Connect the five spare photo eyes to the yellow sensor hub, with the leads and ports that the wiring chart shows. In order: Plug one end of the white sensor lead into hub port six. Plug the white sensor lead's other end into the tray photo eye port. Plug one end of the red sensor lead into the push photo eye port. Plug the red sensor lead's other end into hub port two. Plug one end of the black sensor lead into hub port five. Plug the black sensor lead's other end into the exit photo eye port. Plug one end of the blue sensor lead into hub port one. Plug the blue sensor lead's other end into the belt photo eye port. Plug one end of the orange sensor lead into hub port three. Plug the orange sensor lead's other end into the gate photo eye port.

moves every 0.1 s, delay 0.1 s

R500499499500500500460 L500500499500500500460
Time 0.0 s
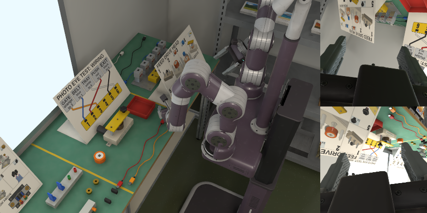C547 R576798597426566489536525410094e614696581 L513796528496548588405526481094e530702472

R501500496501496499460 L492499499500497500460
R504502492503489498460 L479499498499491500463
R507504487504481497476 L463498496498484501500
R510506482506475495500 L450498494497478501500
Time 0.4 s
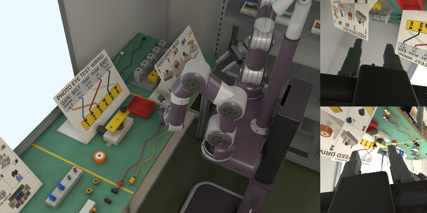C547 R577799595428568483546527415037e613696581 L507796527488549587407526473039e530702472

R512507480507470494500 L440496491497473500500
R514507480508467494500 L434494486498470499500
R516507482508465494500 L432492481499467498500
R517506486508465494500 L434489477501464497500
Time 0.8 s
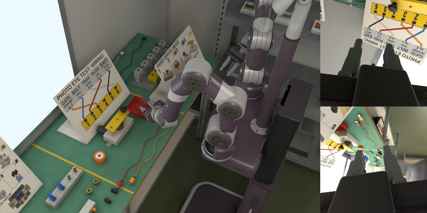C547 R582802587446576463579529446035e610695582 L482794523457551574425526439040e530701472

R519505490507464494500 L439488473503462496500
R521505494507464494500 L444487471506461494500
R522504499507465495500 L454492472506463489500
R522503503507465495500 L468500476504466484500
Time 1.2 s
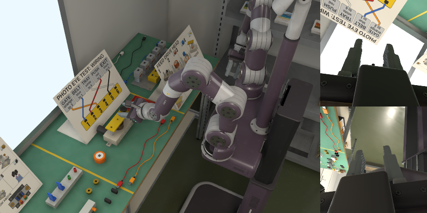C547 R591805583476584451597526496035e605695582 L457790513429552547468536412040e531700473

R521502507507466495500 L489510486500475477500
R519501510506468496500 L510518496495487472500
R516500510505472496500 L519518500493495472500
R510500508504482497500 L515509500495498480500
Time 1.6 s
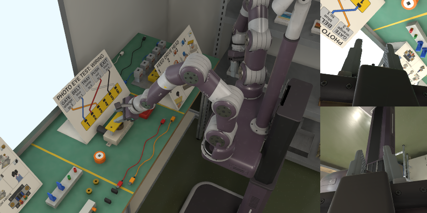C547 R599806587504589454588519543035e601694581 L454795508441577525508536407040e530698476

R505499505502490498500 L510504499497499489500
R503499503501494499500 L510504500498500493500
R503499502501494499500 L510503500498500494500
R503499503502494499500 L508501498497499494500
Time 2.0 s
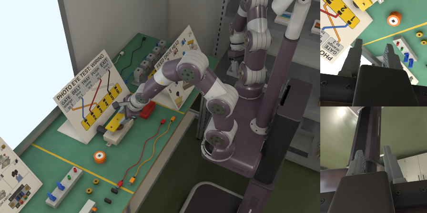C547 R601806589513590458581515556035e599694580 L459798509454586521515531406040e528697477

R503499503501494499500 L506501496497498494500
R503499502501495499500 L506501497497499494500
R503499502501495499500 L507501498498499494500
R503499503501494500500 L508500498498499494500
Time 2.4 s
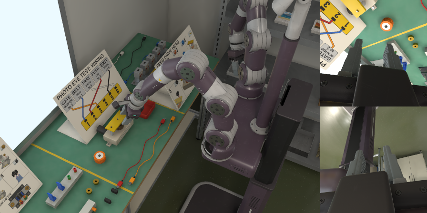C547 R602806591517590461576513563035e598694580 L461798508462591516519525405040e527696478

R503499503501494500500 L508501498498499494500
R503499503501494499500 L508501499498500494500
R503499503501494499500 L508501499498499493500
R505497511503485498500 L515498497497492487500
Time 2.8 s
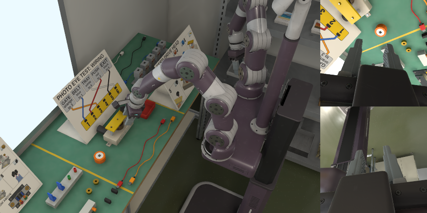C547 R603805592521591463570512570035e598694580 L465799508470594513522520405040e527696478

R508496521505473496500 L524496496496484481500
R507494528505466495500 L519496497500474484500
R504493531505465495500 L506498499504465492500
R500491533505464494500 L499499500505461497500
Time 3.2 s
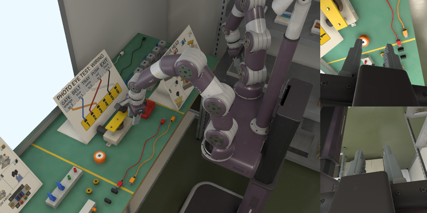C547 R606804602537591480539504592035e595693578 L471798507487599506552512415040e526696480

R495489534505464494500 L497499501506461499500
R491488535505465494500 L497498501506461499500
R487487536506465493500 L497498501507460499500
R482486535506464493500 L497498501507461499500
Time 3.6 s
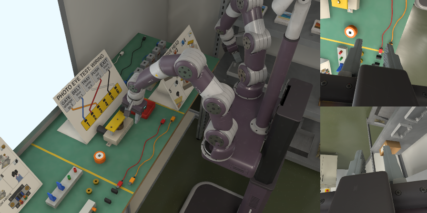C547 R603800617548587509488497599035e591693576 L470797508486599507590516459040e526696480

R478484534505464492500 L497499501507461498500
R473483532505465492500 L497499501507461498500
R469482531506465492500 L497498501507461498500
R467482528506467492500 L497498501508461498500
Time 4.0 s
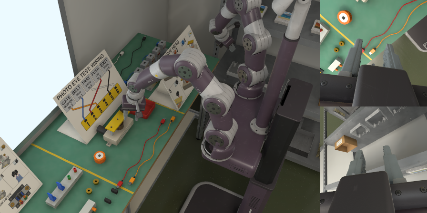C547 R593793631545580539440494580035e588692573 L468797509483598509597515517040e526696480

R467482525506469492500 L497498501508461498500
R471485521505473493500 L498499501508463498500
R476488516504478494500 L498498501507467498500
R483491511503485496500 L499498501506472499500
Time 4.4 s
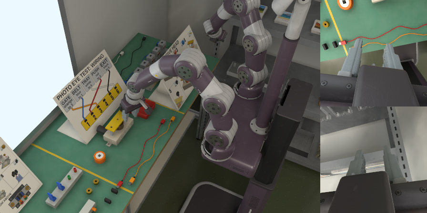C547 R580787641532572561412498548035e587692570 L467797509481598511574507567040e526696480

R489493507502490498500 L499499501505477499500
R494496504501494499500 L500499500504483499500
L500499499503489499500
L500499499502494500500
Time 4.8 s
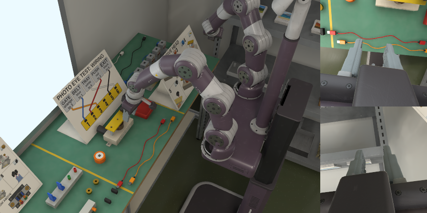C547 R575785644526570567407501536035e586692570 L466797510479597511550501587040e526696480

hold
hold
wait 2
R502498499 L501499499
R502498498 L502499498
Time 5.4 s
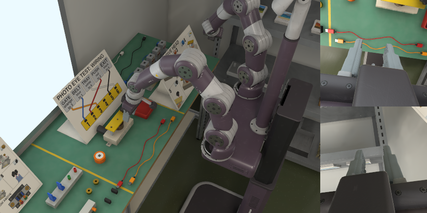C547 R575785644526570567407500536035e586692570 L466797510479597512547500588040e526696480

R502498498
hold
hold
hold
B500499502
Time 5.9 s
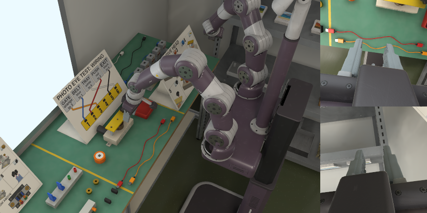C547 R575784644526570567407500536035e587692569 L466797510479597512547500588040e526696479

B500495508
B501489518
B502483529
B504476540
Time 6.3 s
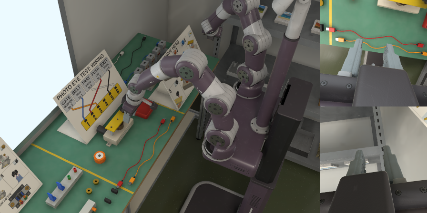C547 R572784645525569568406500534035e586692571 L467797508479597511545500589040e527696480

B504471550
B505466559
B506461566
B507458572
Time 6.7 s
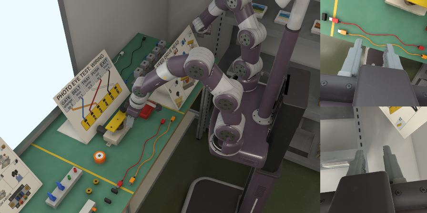C547 R556784652515570570402500520035e579692580 L471797501477597508532500595040e534696482

B508455577
B508453580
B508453581
L500499500 B508453581
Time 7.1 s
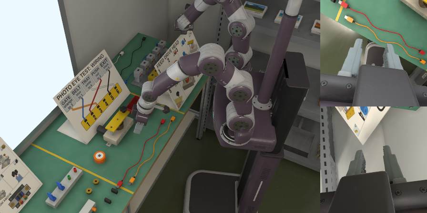C547 R528784658499570572400500498035e567692593 L478796492476597503510500599040e545696487

B508454579
B507456576
B507458572
B506462565
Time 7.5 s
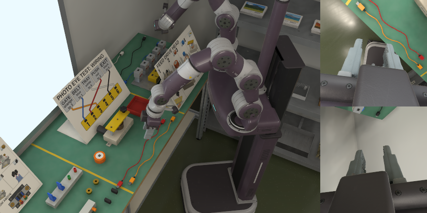C547 R498784657482570569403500475035e551692603 L488796485476597497487500599040e554696495

B505466557
B504472548
B503478538
B502484527
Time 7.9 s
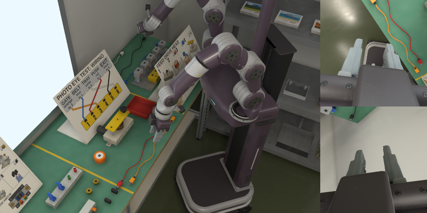C547 R476785653471570565409501459035e538692608 L496796481477597493470500595040e560696502

B501490516
hold
hold
hold
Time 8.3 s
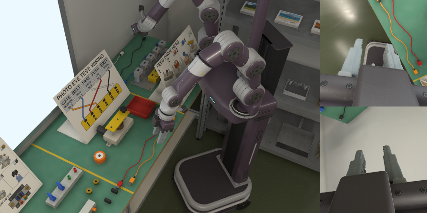C547 R469784650467570564411500454035e533692609 L499796480477597491465500594040e561696505

hold
hold
hold
hold
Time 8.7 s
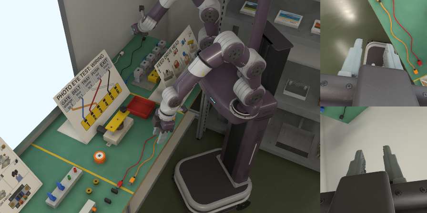C547 R470784650467570564411500454035e533692609 L499796479477597492465500594040e561696505

hold
R497508506500502500488
R491520514500503500500
R484532522500505500500
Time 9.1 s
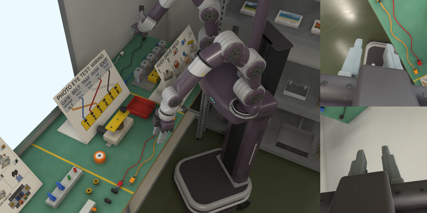C547 R469786651468570564411500455022e532693610 L499796479477597492465500594040e561696505

R479540527500506500500
R477546531500507501500
R476548533500508501500
R476549533500508501500
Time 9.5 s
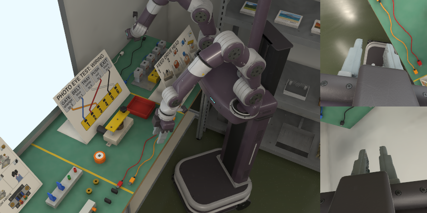C547 R460802662474570567407501463023e514705616 L499796480477597492465500594040e561696505

R476548533501507501500
R476548532501507501500
R477547530500507501500
R479543525500505501500
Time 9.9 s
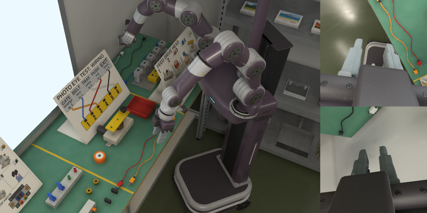C547 R449823676482570569403501474023e498726625 L499796480477597492465500594040e561696505

R483539520501503501500
R485535515501502502500
R487532512
R488530509500501501500
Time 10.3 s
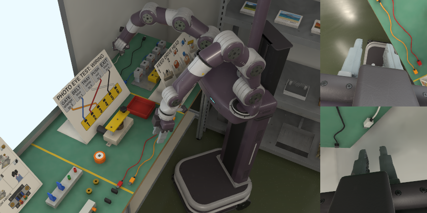C547 R441840685487570571402501481023e490746631 L499796480477597491465500594040e561696505

R489529507
R492522504
R495515502
R498507501
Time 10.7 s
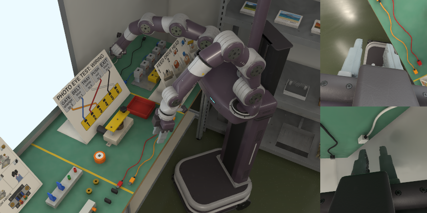C547 R436852688488570571402501482023e488761633 L499796480477597492465500594040e561696505

hold
hold
hold
hold
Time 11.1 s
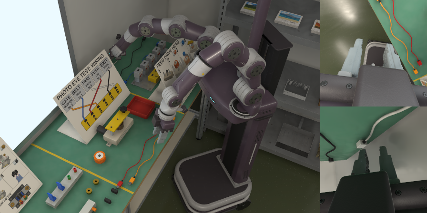C547 R435854689487570571402500482023e487763633 L499796480477597492465500594040e561696505

hold
R500498499
hold
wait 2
R501505501
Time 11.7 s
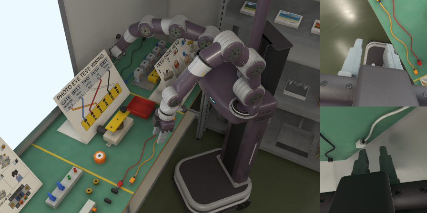C547 R435854689487570571402500482023e487763633 L499796480477597492465500594040e561696505

R501511503
R501513504
R500511504
R501509503
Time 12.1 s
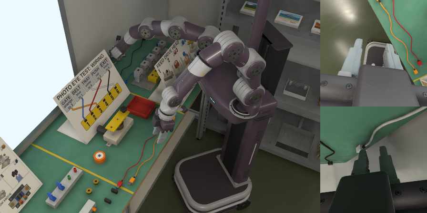C547 R435858690487570571402500482023e488768634 L499796480477597492465500594040e561696505

R501507502
R501505501
R501504501
R501504501
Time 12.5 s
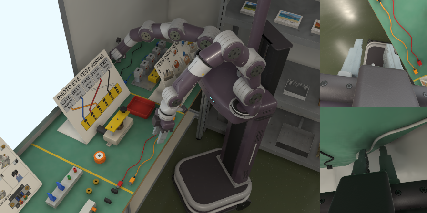C547 R434862691487570571402500482023e488773634 L499796480477597492465500594040e561696505

R500503501
R501502500
hold
hold
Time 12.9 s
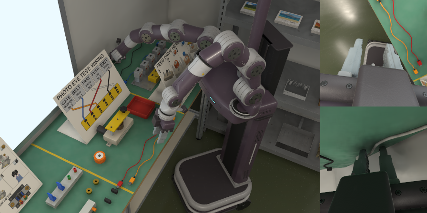C547 R434864692487569571402500482022e488775634 L499796480477597492465500594040e561696505

R502500500500500500478
hold
hold
hold
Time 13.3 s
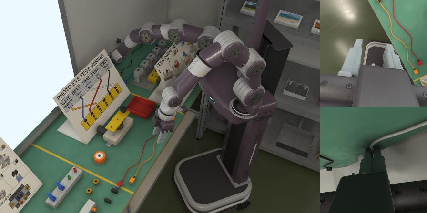C547 R434864692487569571402500482003e488775634 L499796480477597492465500594040e561696505

hold
hold
R508494498500501500500
R516487496500504500500
R523481495500506500500
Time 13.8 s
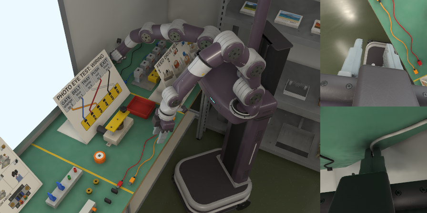C547 R435863691487569571402500482003e488773634 L499796480477597492465500594040e561696505

R530480496499507500500
R538480498498508499500
R543483501497509499500
R546486503497510499500
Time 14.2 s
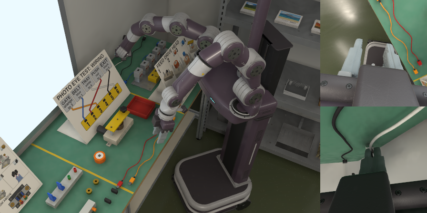C547 R447856690493570571400499491003e490760635 L499796480477597492465500594040e561696505

R547487506497510499500
R546489510497510500500
R545490515497510500500
R542493522498510500500
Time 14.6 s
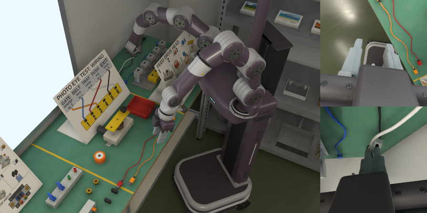C547 R465851693502573568400499504003e495748639 L499796480477597492465500594040e561696505

R537495528498509500500
R531498534498509500500
R527501537499509500500
R518505536500507500500
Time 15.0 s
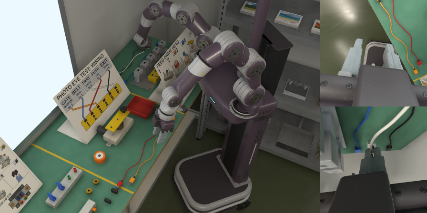C547 R480849705511576564401499517003e502745649 L499796480477597492465500594040e561696505

R509509533501505500500
R501513530501504500500
R496515527502504500500
R493514523502503500500
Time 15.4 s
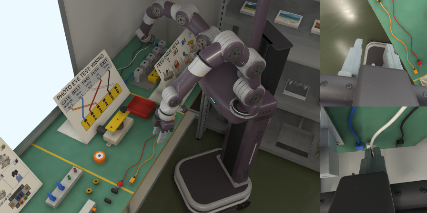C547 R485854719517576563403500526003e505753658 L499796480477597492465500594040e561696505

R493513518502501500500
R495511511502500500500
R497509506502500500500
R497508503502500500500
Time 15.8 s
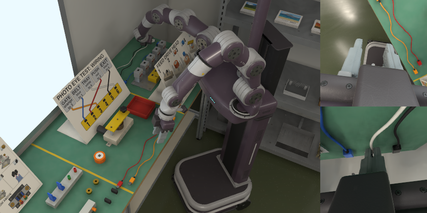C547 R482860727520575564404500529003e504765660 L499796480477597492465500594040e561696505

R498507501502500500519
R499504500
hold
hold
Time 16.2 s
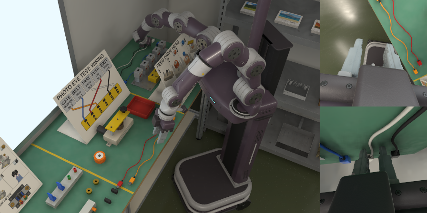C547 R481864728520573565404500530022e504770660 L499796480477597492465500594040e561696505

hold
hold
R501497499
R501488498
R500477497
